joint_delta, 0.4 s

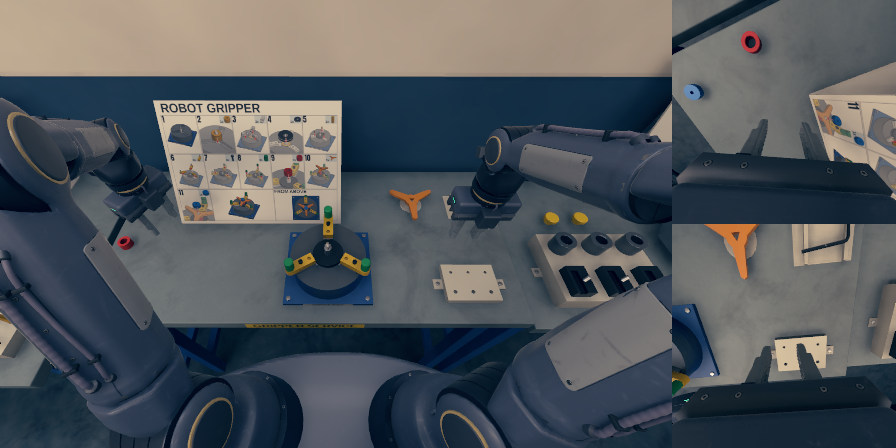R joints -23 13 -30 110 -16 58 3, 395 -272 123, 0 0 -100, -1 -100 0, 35. L joints -11 27 -43 92 1 58 36, 447 397 94, 0 -1 -100, 89 -45 0, 46. Torso joints 502. Base. Head 0 54. Camera 45 0 645, 58 0 -81, 0 -100 0

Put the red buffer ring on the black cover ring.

L672546529383541533334500 B500500500
